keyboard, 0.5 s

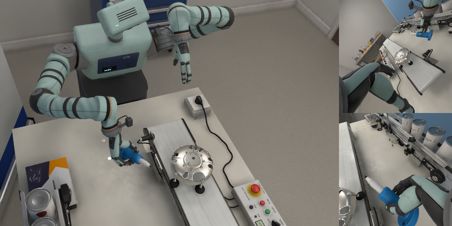R -32 944 607, 72 68 12, -40 55 -73, 25, tips 13 20 104, 18 57 105, 3 58 105. L 119 829 913, 0 100 0, -37 0 93, 81, tips 13 10 103, 18 -89 104, 3 -90 105. Camera 1166, 7 76 65, 100 -10 0

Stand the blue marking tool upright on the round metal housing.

R> d22 r55 w1 k9 q8 l16 x15
